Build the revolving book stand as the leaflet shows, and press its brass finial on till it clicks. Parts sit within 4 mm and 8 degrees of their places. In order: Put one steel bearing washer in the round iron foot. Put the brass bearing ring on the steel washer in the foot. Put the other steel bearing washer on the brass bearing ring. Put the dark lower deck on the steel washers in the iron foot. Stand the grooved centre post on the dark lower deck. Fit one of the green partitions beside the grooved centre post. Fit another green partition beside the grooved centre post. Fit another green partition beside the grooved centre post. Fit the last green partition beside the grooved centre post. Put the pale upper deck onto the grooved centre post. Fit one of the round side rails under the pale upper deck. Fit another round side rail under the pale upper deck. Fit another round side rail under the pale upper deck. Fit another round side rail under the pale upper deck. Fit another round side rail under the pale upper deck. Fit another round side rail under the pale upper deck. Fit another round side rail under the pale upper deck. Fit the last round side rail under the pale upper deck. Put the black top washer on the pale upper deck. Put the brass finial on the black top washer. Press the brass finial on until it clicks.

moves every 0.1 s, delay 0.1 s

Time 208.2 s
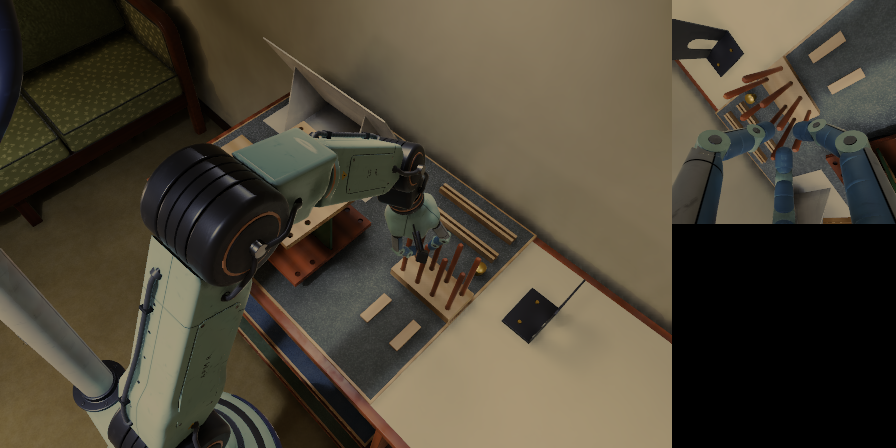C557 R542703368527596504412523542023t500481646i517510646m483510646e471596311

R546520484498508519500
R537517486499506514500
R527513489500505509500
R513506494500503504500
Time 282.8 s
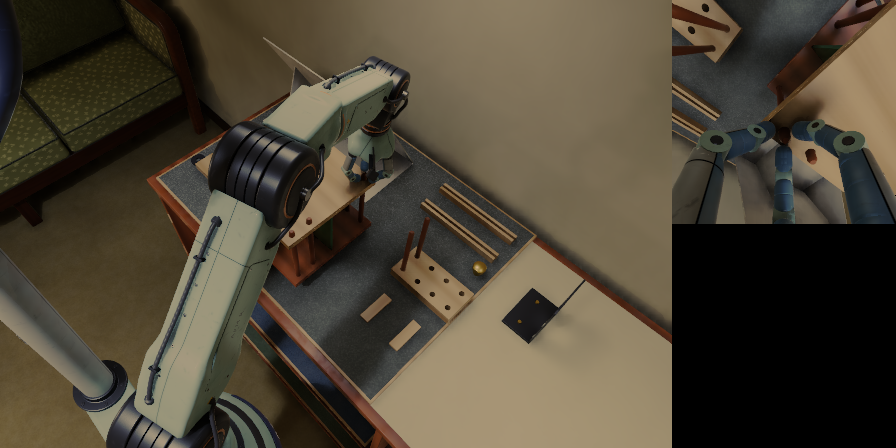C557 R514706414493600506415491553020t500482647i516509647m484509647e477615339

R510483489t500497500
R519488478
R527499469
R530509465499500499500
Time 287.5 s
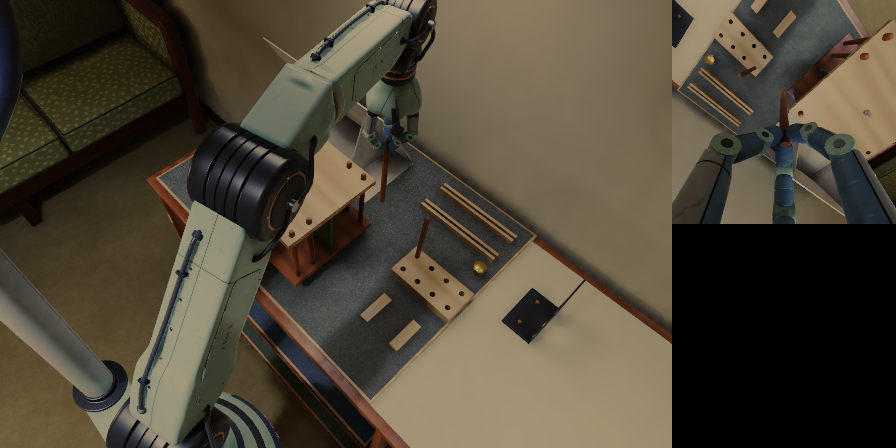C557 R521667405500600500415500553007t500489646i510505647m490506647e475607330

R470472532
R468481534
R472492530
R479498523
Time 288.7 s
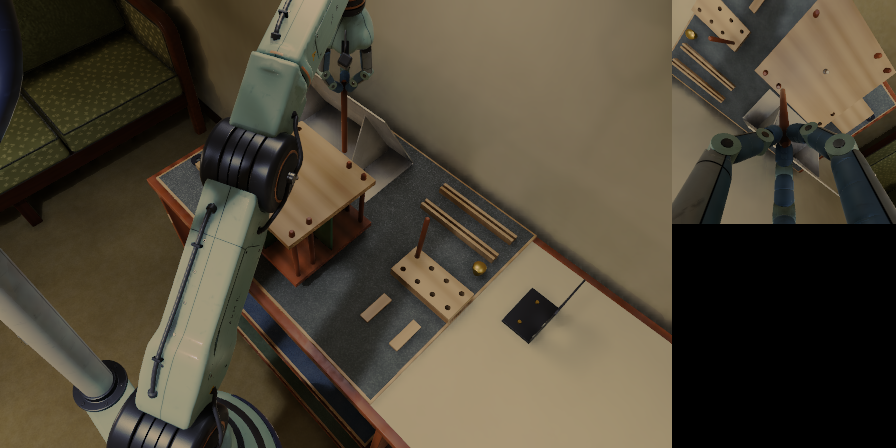C557 R503654424500600500415500553007t500489646i510505647m490506647e471622349

B500522500
B500528500
B500531500
B500533500
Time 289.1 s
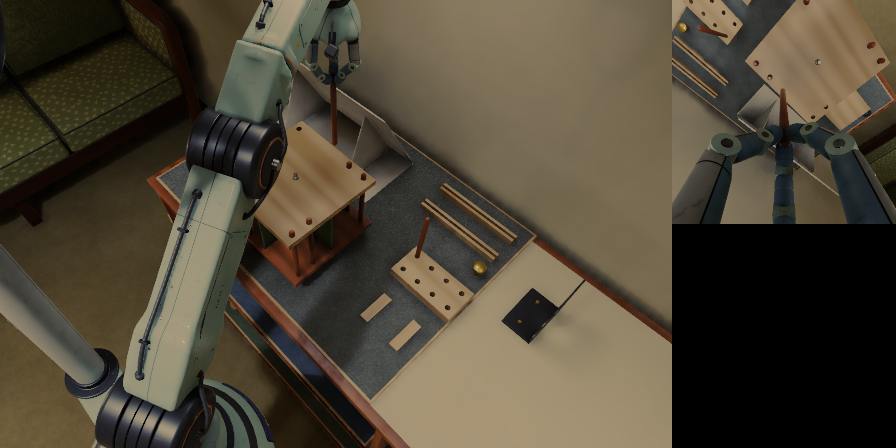C557 R496654431500600500415500553007t500489646i510505647m490506647e465622356

B501534500
B501534500
B500532500
B500529500
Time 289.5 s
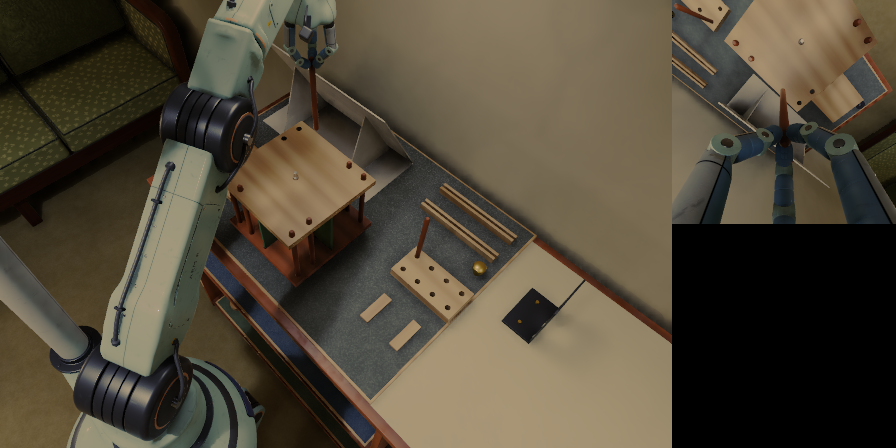C557 R485654443500600500415500553007t500489646i510505647m490506647e453622369

B500525500
B500520500
B500515500
B500508500
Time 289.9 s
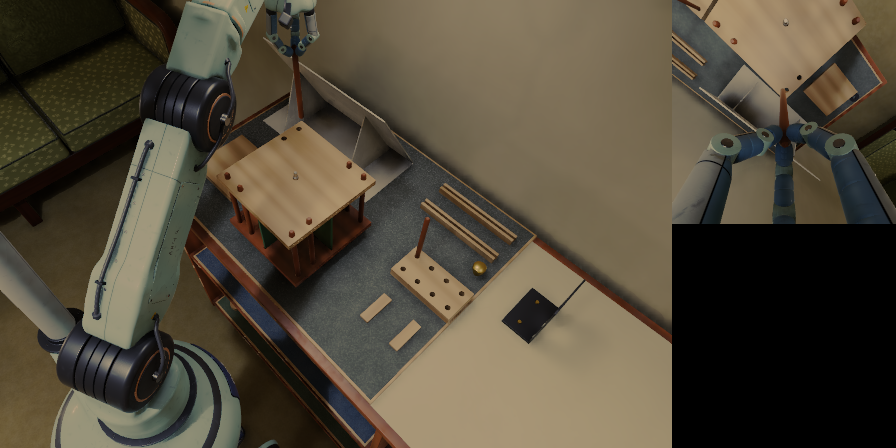C557 R478654450500600500415500553007t500489646i510505647m490506647e447622375

hold
hold
R502508499 B500500500
R501517500
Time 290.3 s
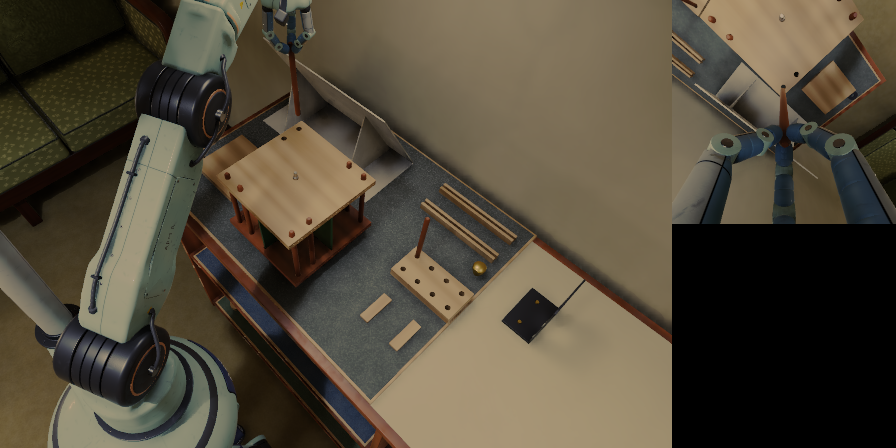C557 R477654451500600500415500553007t500489646i510505647m490506647e446622376

R499519500
R500514499
R501508498
hold
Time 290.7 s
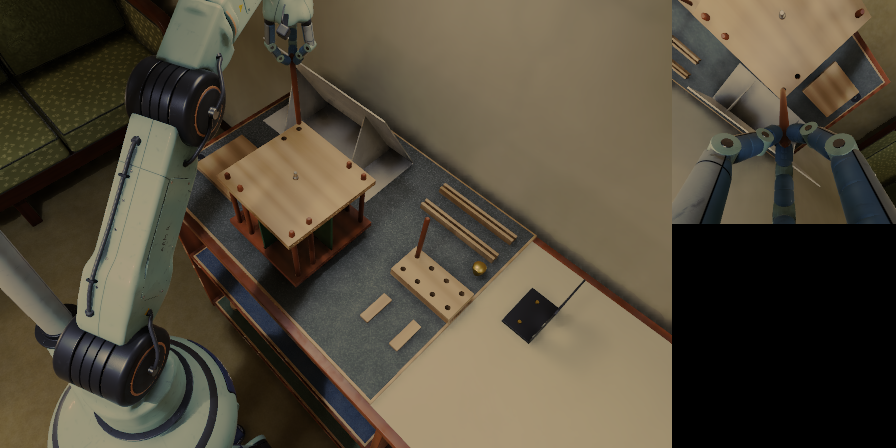C557 R477661451500600500415500553007t500489646i510505647m490506647e445618373

hold
hold
R501503502501500501500
R501506503502500502500
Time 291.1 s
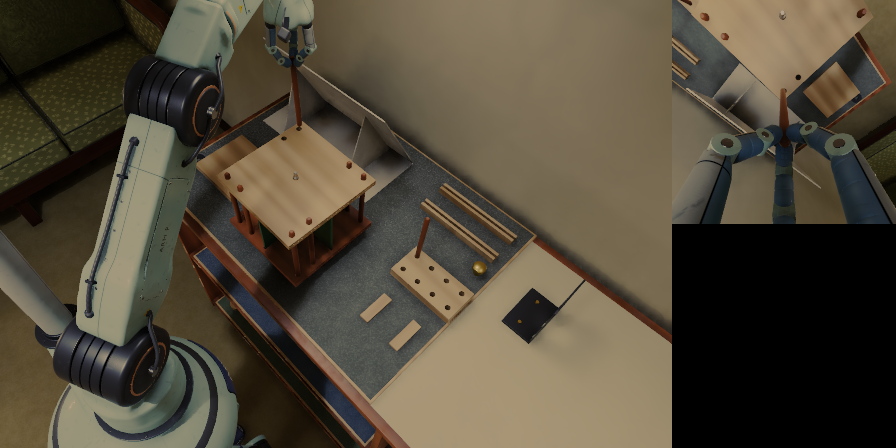C557 R477661451500600500415500553007t500489646i510505647m490506647e445617372

R501507503501500502500
R501504501
R500504500
R500504500
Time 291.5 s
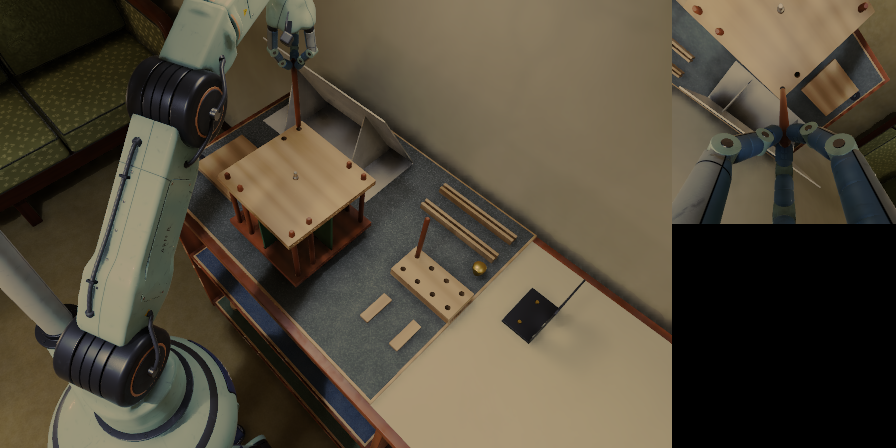C557 R478664452498600501415497553007t500489646i510505647m490506647e446618372

R500505500
R500506500
R500506500
R500507500
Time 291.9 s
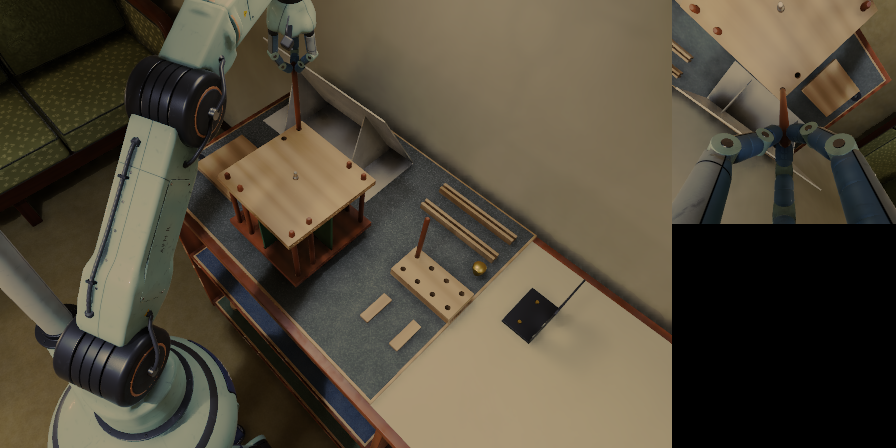C557 R478666452498600501415497553007t500489646i510505647m490506647e445617372

hold
hold
hold
R501509499501500500500
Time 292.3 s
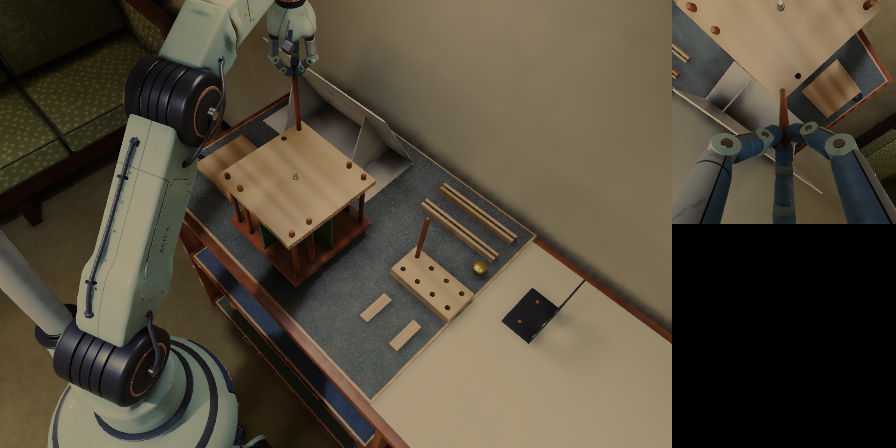C557 R478668452498600501415497553007t500489646i510505647m490506647e445617371

R501520498502500501500
R501532498
R500540499
R500546501
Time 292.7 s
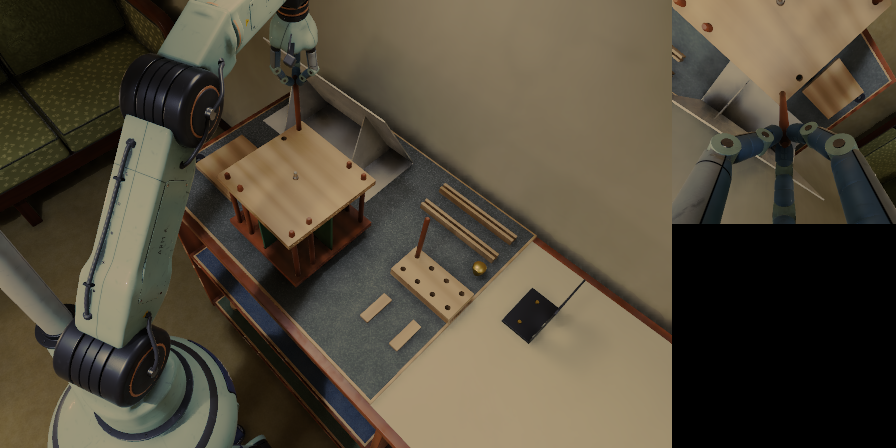C557 R478676451497600503415495553007t500490646i510505647m490506647e445615369

R500548501
R500541500
R499529500
R499514500
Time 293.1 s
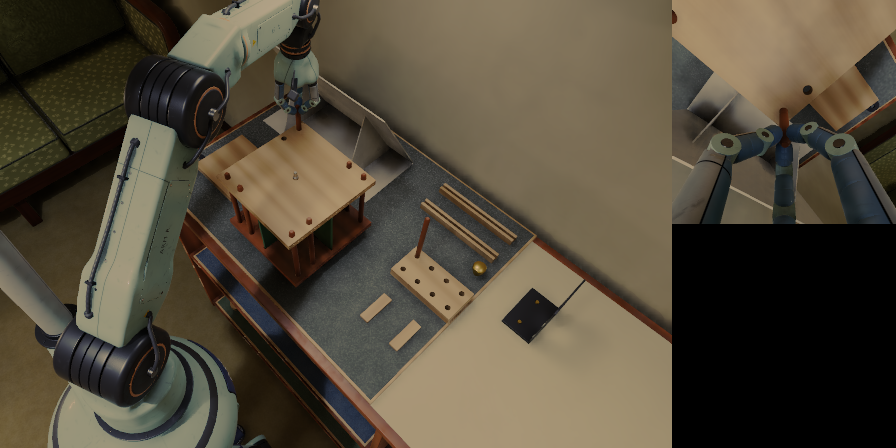C557 R478697451497600503415495553007t500490646i510505647m490506647e446617371

R500504500
hold
hold
R500505499
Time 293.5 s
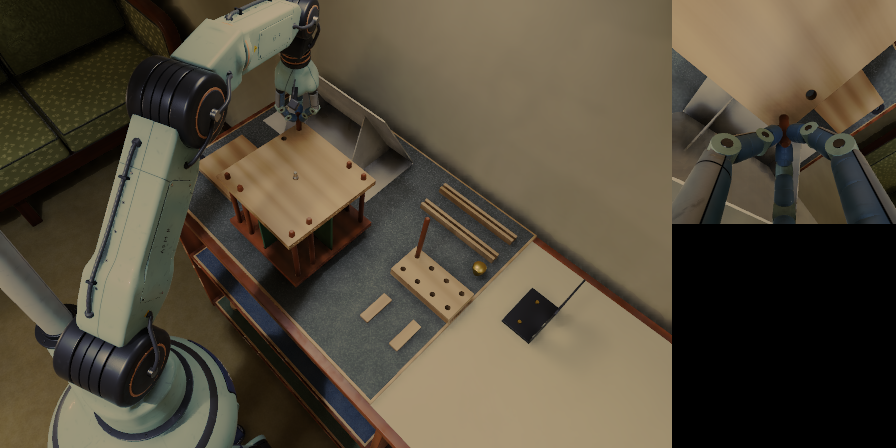C557 R478699451497600503415496553007t500490646i510505647m490506647e446617371

R500511499
R500514500
R500514500
R499513500
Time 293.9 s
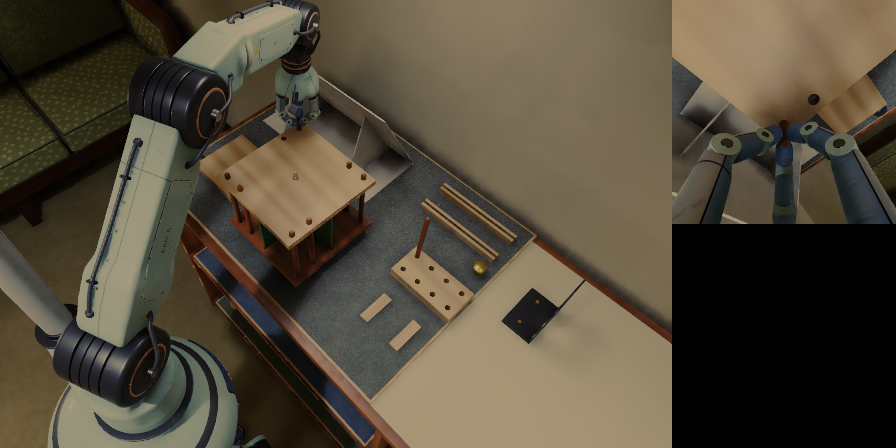C557 R478703451497600503415495553007t500490646i510505647m490506647e447618372

R500510500
R500505500
R500502500
hold
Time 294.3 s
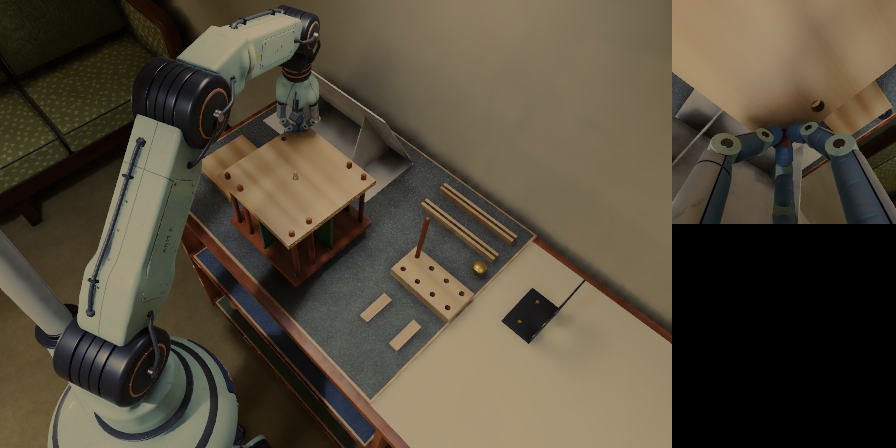C557 R478707451497600503415495553007t500490646i510505647m490506647e447618372

hold
Rt500501500i498500499m501499499
R500500500t500501500i499500500m501500500
Rt500499500i501500500m499500500
Rt500497500i502501500m498501500
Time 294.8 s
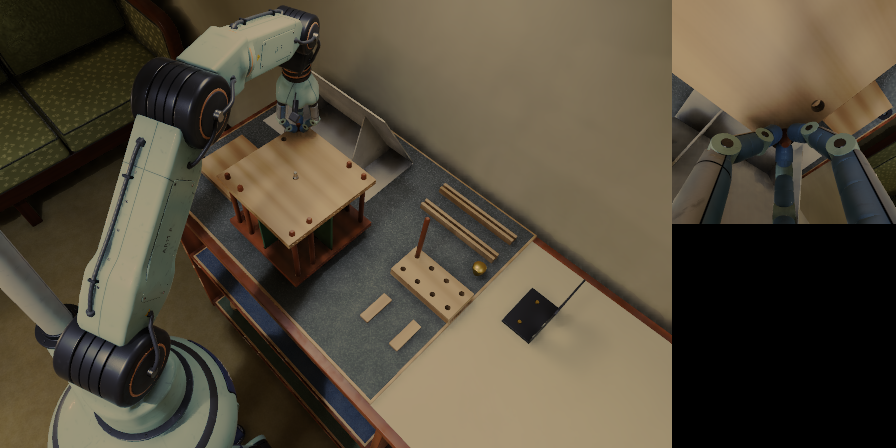C557 R478707451497600503415496553009t500489647i511506647m489507648e447618372

R500500500t500495499i504502499m497502499
Rt500493500i505503499m495503499
Rt500493500m495503499
Ri502502500m497501499
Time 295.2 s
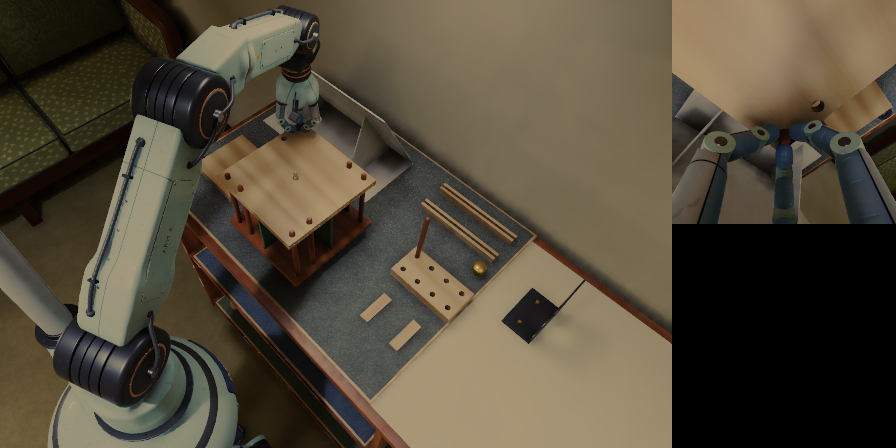C557 R478707451497600503415496553015t500485646i514508646m486508647e447618372

Rt500496501m499500500
R501499500t500497501i499500500m501499500
hold
R500499500
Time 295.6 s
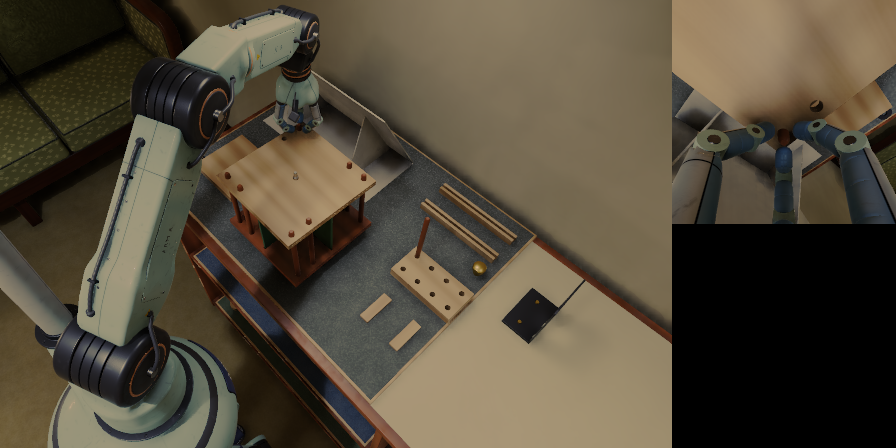C557 R478707451497600503415496553022t500480646i516509646m484509646e447618372

R500498500
Rt500501500
Rt500503500
hold
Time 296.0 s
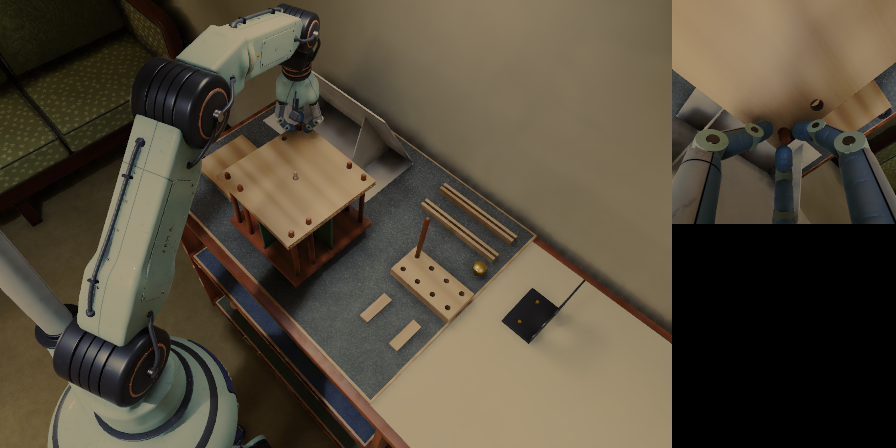C557 R478706451497600503415496553021t500480647i516509646m484509646e447618372

hold
R506491495t500498500i502501500m498502500
R515483488
R527485478499500500500m498501500
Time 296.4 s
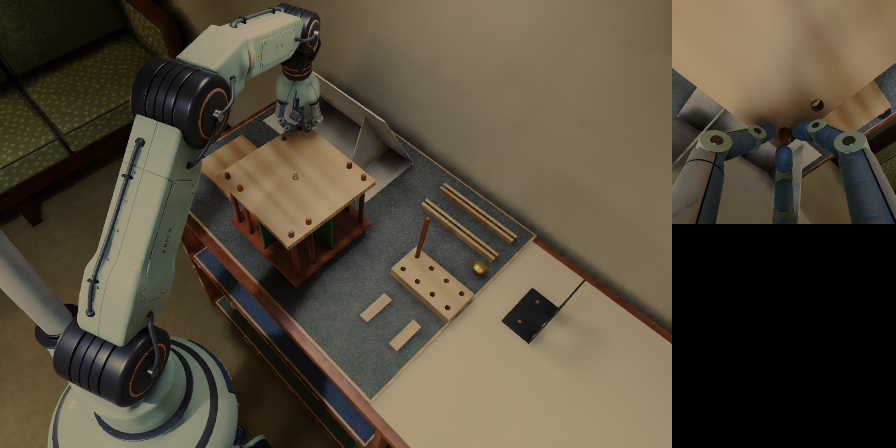C557 R479705450497600503415496553021t500482647i516509646m484509646e447618371

R536493470499500499500t500499500
R541496467499500499500
R542496466
R542496466499500499500
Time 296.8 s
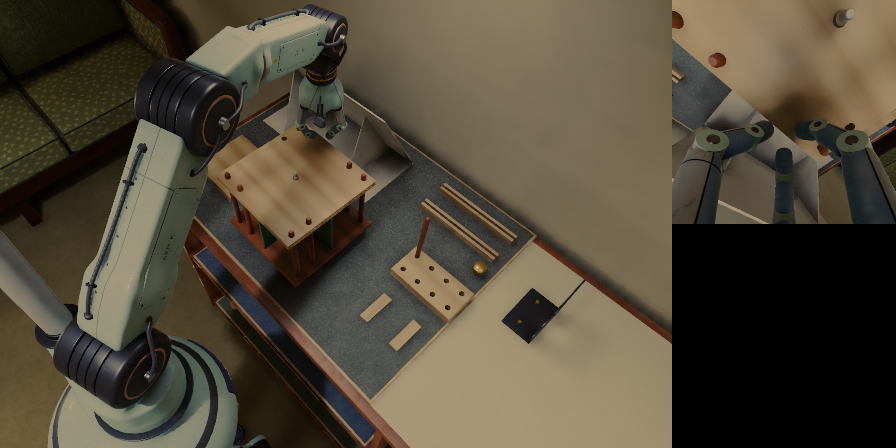C557 R493701439497600503415497553025t500480647i517510646m482510646e452614365

R541497466
R541498466499500499500
R541500467498500499500
R541506467
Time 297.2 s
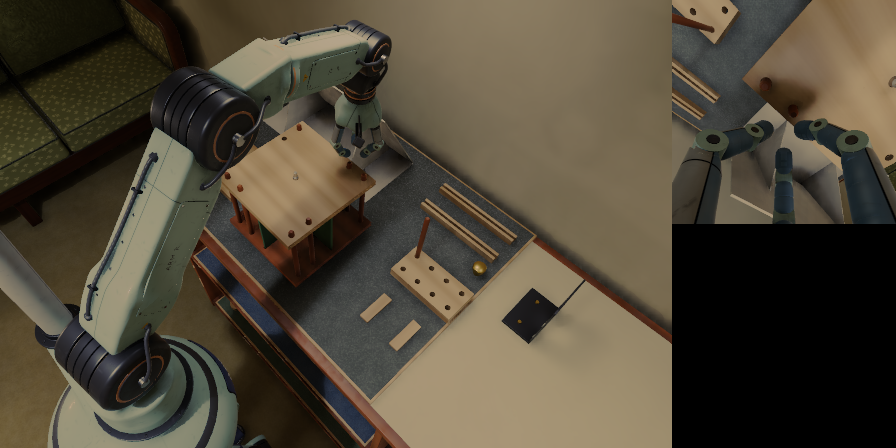C557 R511699424498600502415497552025t500480647i517510646m482510646e459612358

R539513468499500499500
R538517468
R537518467
R538518467
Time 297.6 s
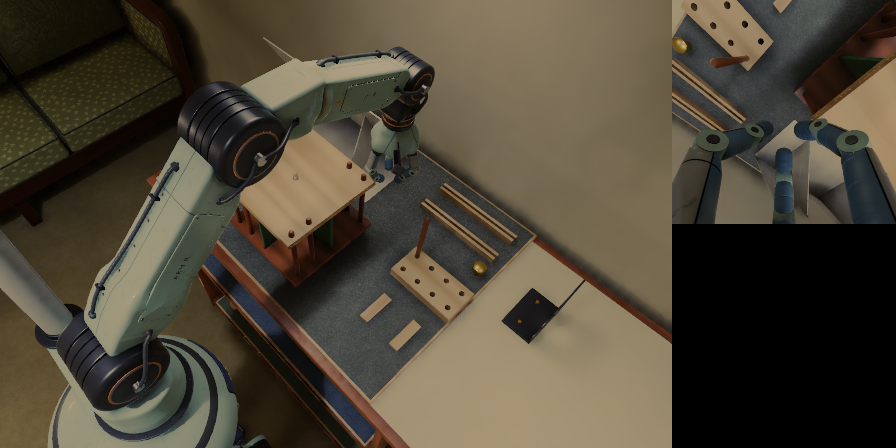C557 R529704410499600500415499552025t500480647i517510646m482510646e467615354

R536518468
R530514474
R521510481
R511505490
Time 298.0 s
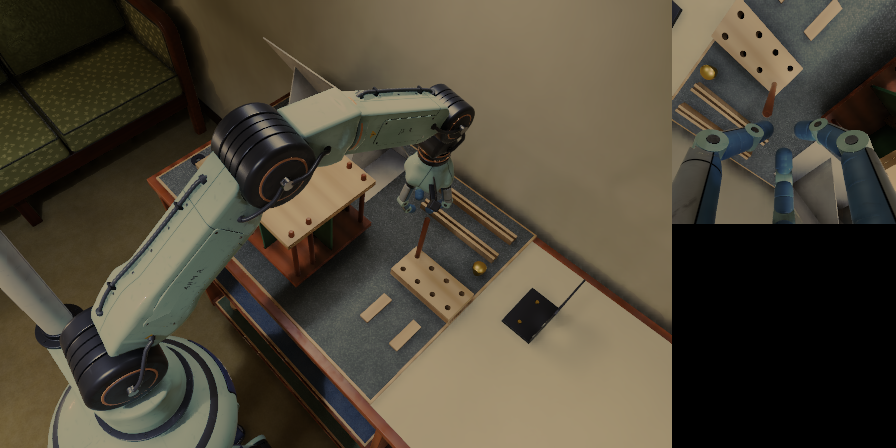C557 R545711396499600500415499552025t500480647i517510646m482510646e477621349

hold
R500500500
R500500500500500499500
R500500500
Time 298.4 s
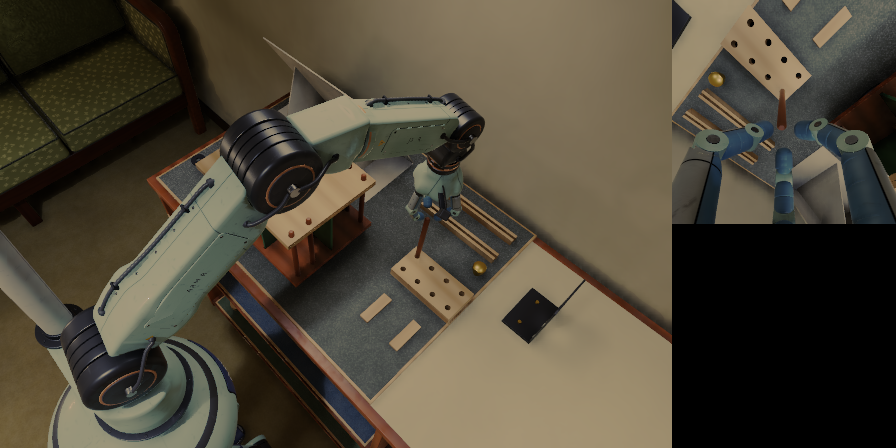C557 R547712394499600500415499552025t500480647i517510646m482510646e478621349

hold
R500501501
R501507501
R501514501
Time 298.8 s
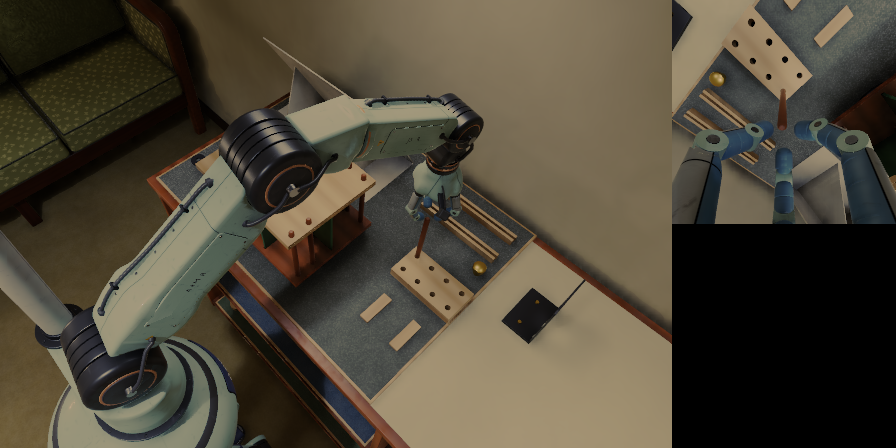C557 R547713394500600500415500552025t500480647i517510646m482510646e478621349

R501517501
R501517501
R500511500
R500505500
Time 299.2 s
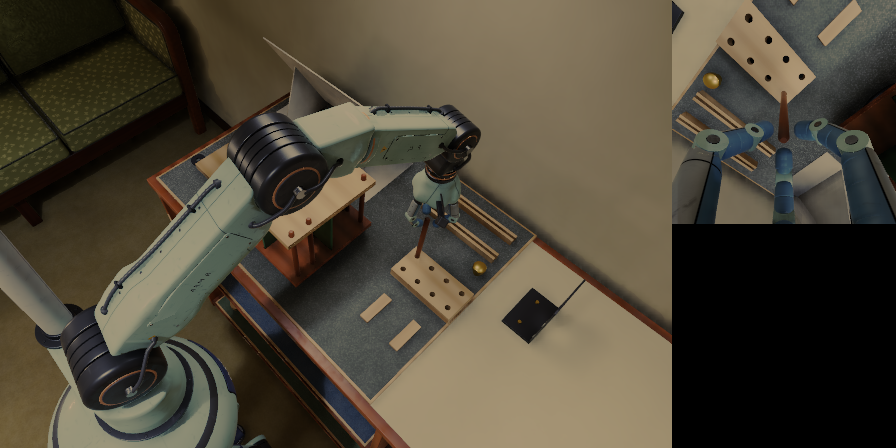C557 R547720394500600500415500552025t500480647i517510646m482510646e480624350

hold
hold
hold
Rt500511500i492496501m508496501
hold
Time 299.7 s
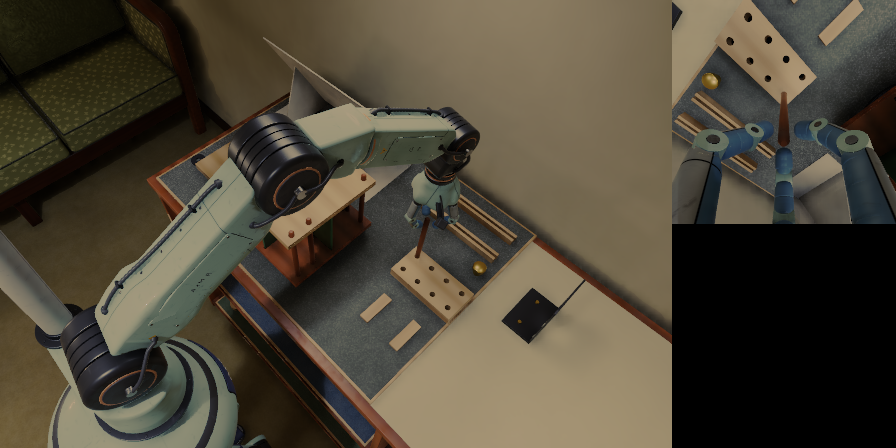C557 R547720394500600500415500552022t500482647i516509647m483509647e480624350

Ri492495500m508495500
hold
Rt500502499i495496498m506496498
Rt500503498i493496496m508496496
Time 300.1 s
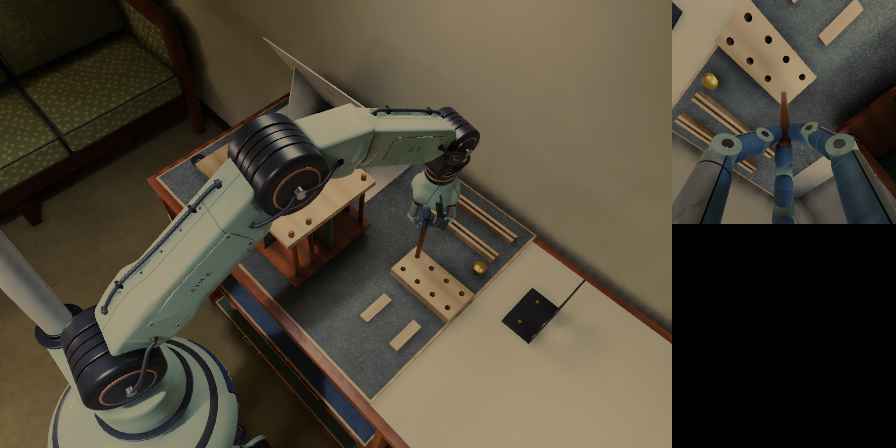C557 R547720394500600500415500552009t500489647i511506648m489506648e480624350

Rt500505498i490495495m510495495
Rt500506497i488495493m512494493
Rt500508497i487494492m513494492
Rt500509497i485494492m514494492
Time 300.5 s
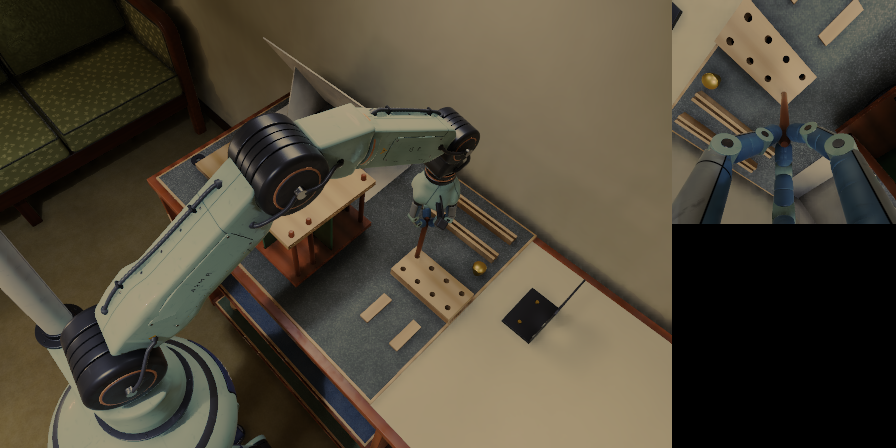C557 R547720394500600500415500552007t500489647i510505647m490505647e480624350

hold
hold
R500487500
R499474500
R497467502
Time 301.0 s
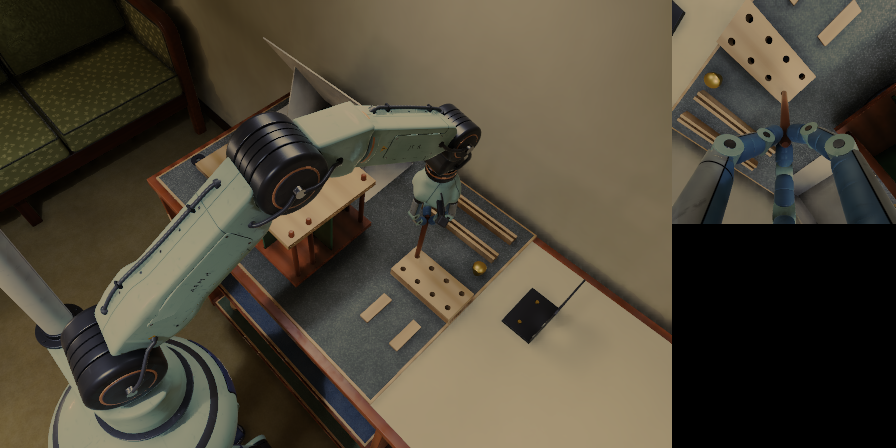C557 R547715394500600500415500552007t500490647i510506647m490506647e478622349

R494467506
R487466515
R480466523
R477464528
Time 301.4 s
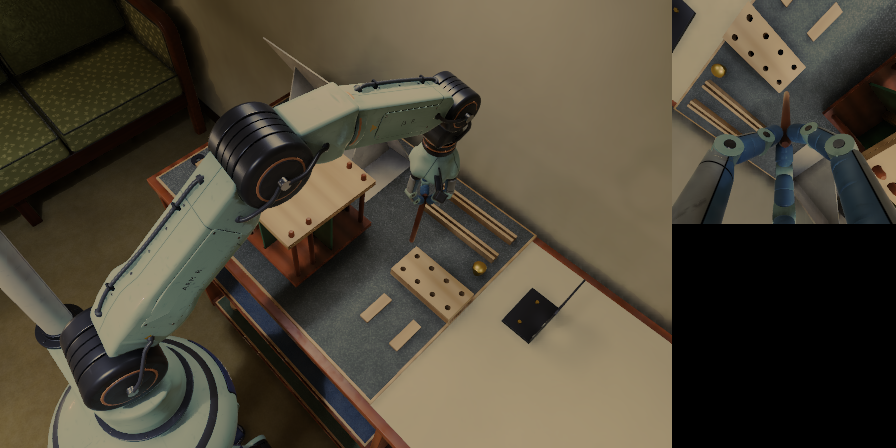C557 R542700401500600500415500552007t500490648i510506647m490506647e473617350

R475464528
R475463529
R475463529
R474465528
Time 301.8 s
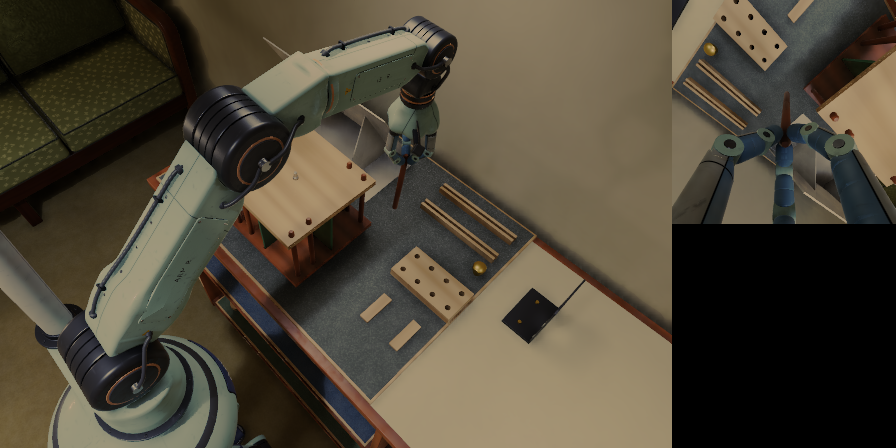C557 R531684413500600500415500552007t500490648i510506647m490506647e467615354

R472466528
R470468528
R468470527
R464473526
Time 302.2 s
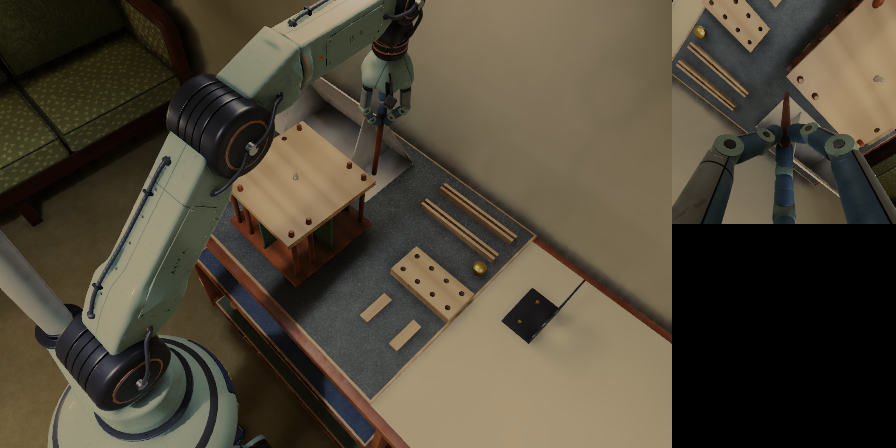C557 R518670425500600500415500552007t500490648i510506647m490506647e461614359

R461476525
R457482523
R454487521
R452494517
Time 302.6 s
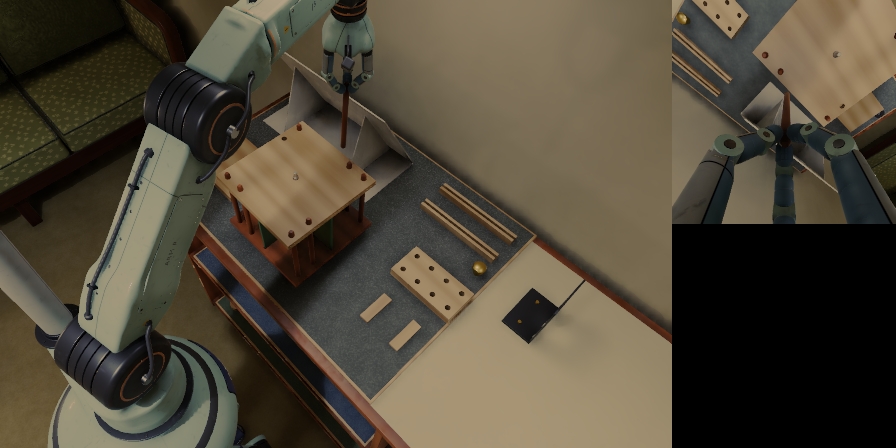C557 R499661435500600500415500552007t500490648i510506647m490506647e453612363

R450499515
R449501513
R451501512
R460501510
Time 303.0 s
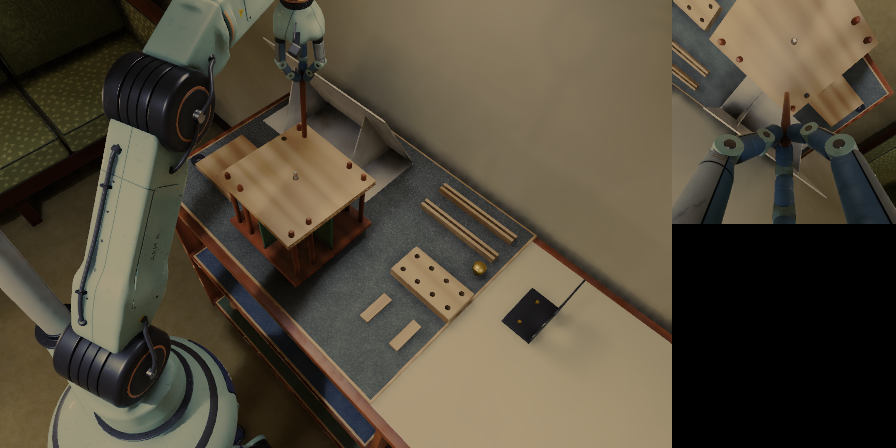C557 R477661441500600500415500552007t500490648i510506647m490506647e442607362

R471500507
R485500504
R495500501
R500500500
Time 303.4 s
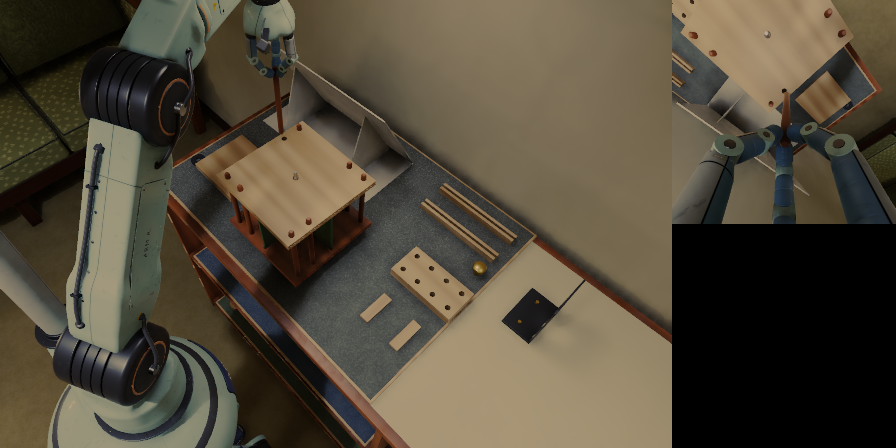C557 R469661443500600500415500552007t500490648i510506647m490506647e439606361

hold
hold
R502503502498500499500
R503506503497500498500
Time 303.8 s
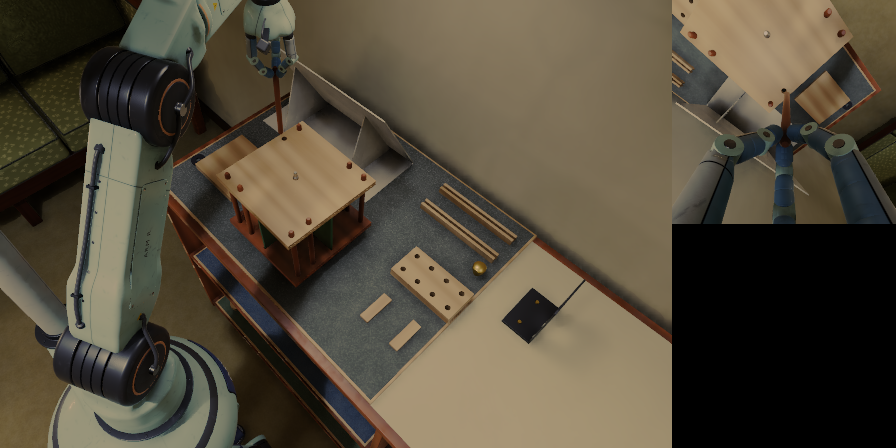C557 R470662443501600499415501552007t500490648i510506647m490506647e439607362

R502506503
R501504501
R501503499
R500504499
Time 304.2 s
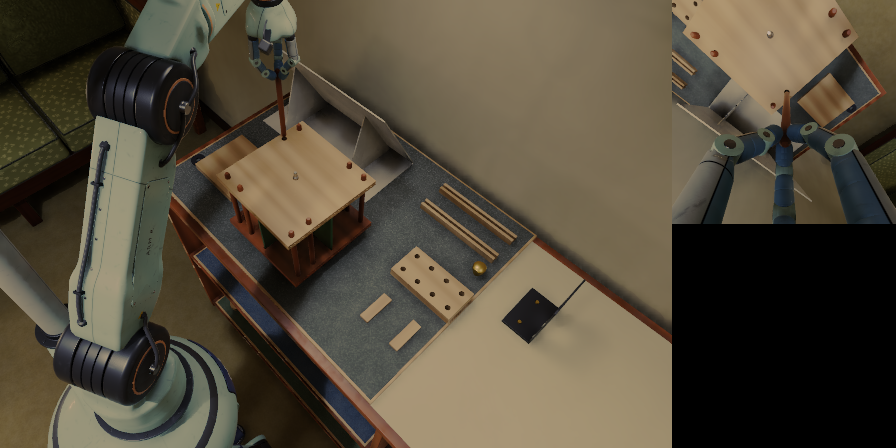C557 R470664444502600498415503552007t500490648i510506647m490506647e439608364

R500505500
R500506501
R500507500
R500507500
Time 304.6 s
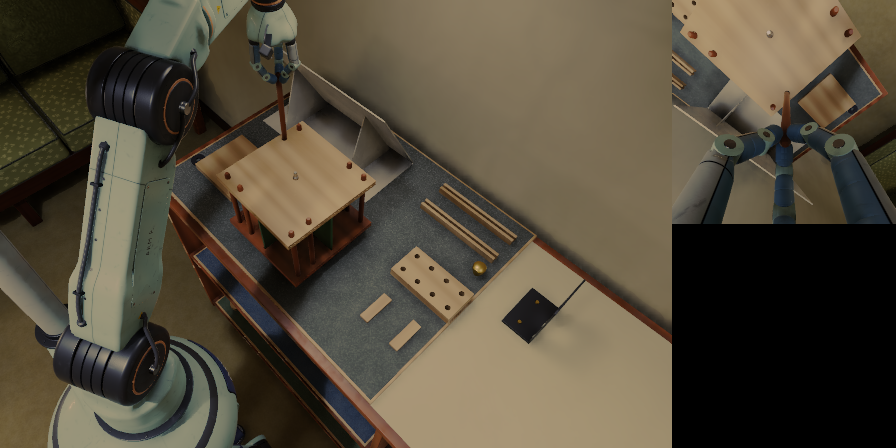C557 R470666444502600498415503552007t500490648i510506647m490506647e439608364

R500504500
hold
hold
R499509499
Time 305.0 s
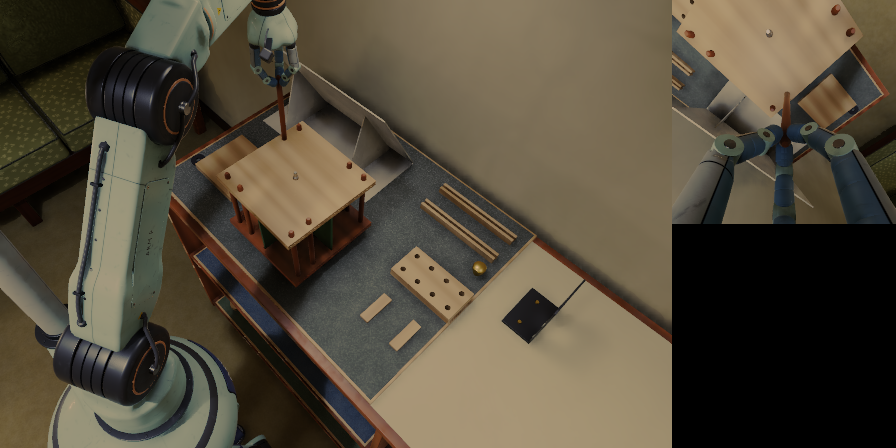C557 R470668444502600498415503552007t500490648i510506647m490506647e439608363

R499520499
R499532499
R500541500
R500546500
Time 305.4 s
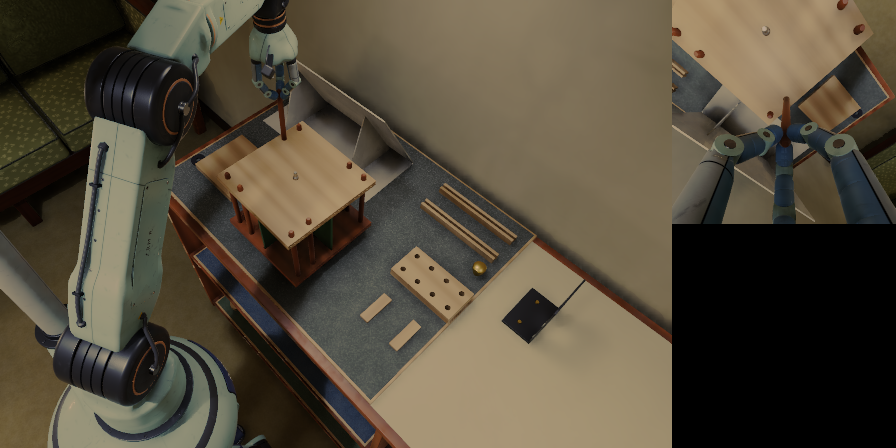C557 R470681444502600497415503552007t500490648i510506647m490506647e440608364

R500547500
R499539500500500499500
R499529500
R499514500
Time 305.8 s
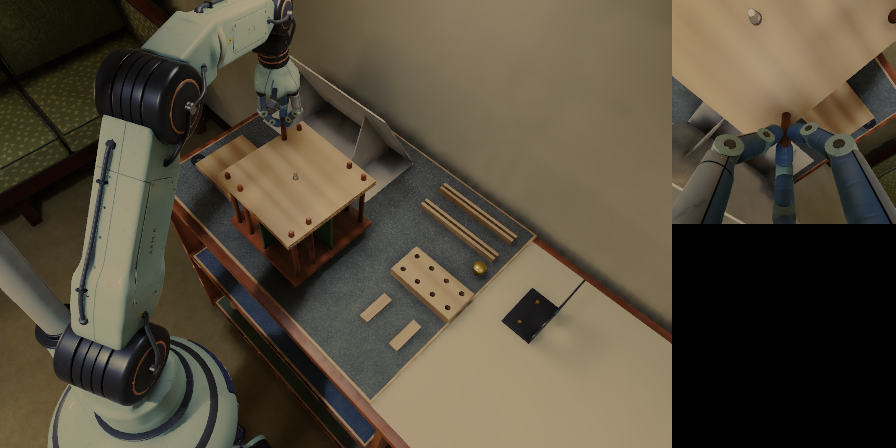C557 R470698444502600497415504552007t500490648i510506647m490506647e440610366

hold
hold
R500500500
hold
R501503500
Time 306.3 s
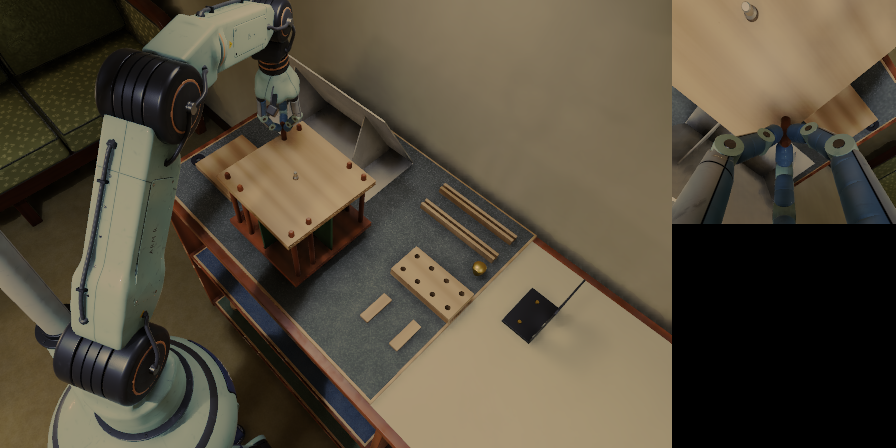C557 R470699443502600497415504552007t500490648i510506647m490506647e440610366

R501507499
R500512499
R500514499
R500514499
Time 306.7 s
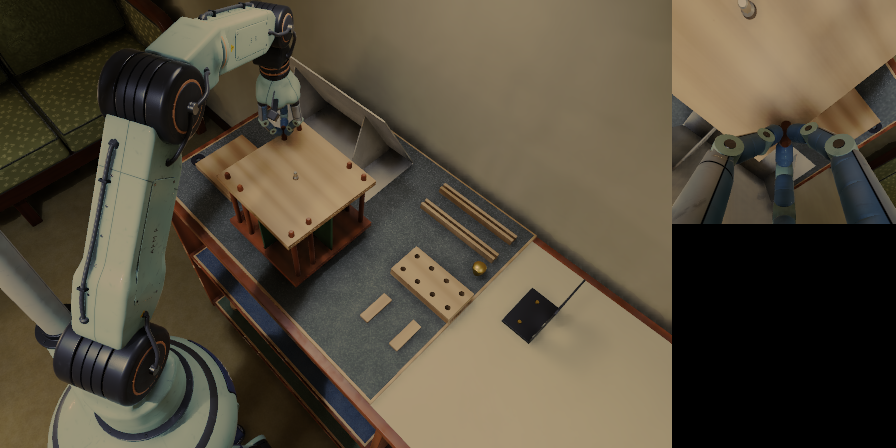C557 R470703443502600497415503552007t500490648i510506647m490506647e441611367

R500512500
R500508500
hold
R500501500
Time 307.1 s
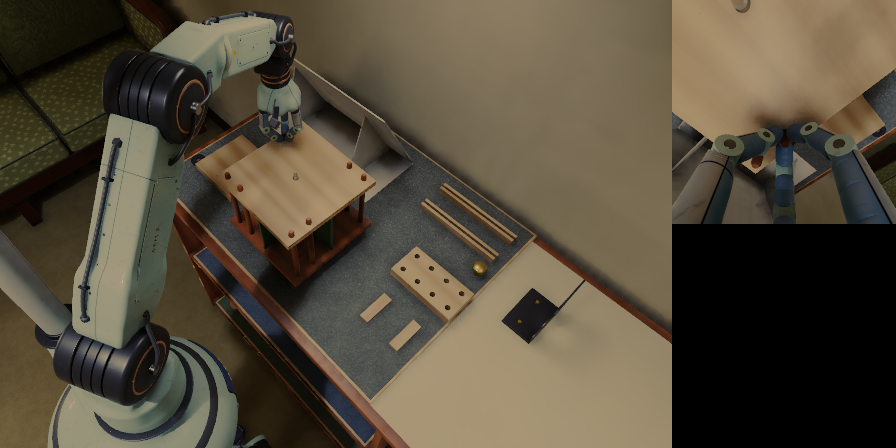C557 R470707443502600497415503552007t500490648i510506647m490506647e441612368

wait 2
Rt500500499i499499500m501499500
Rt500501500i499500500m501500500
R500500500t500498500i502501500m498501500
Rt500496500i503502499m497502499
Rt500491499i506504499m494503499
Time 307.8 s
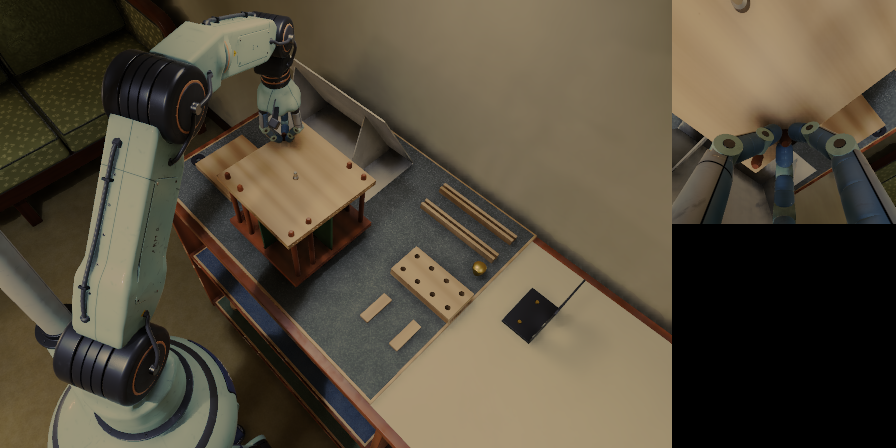C557 R470707443502600497415503552010t500488648i512507648m488507648e441612368

Rt500493499i506504499m494503499
R500500500t500497499i504502499
Ri500499500m499501500
R500499500t500501500i498499500m501499500
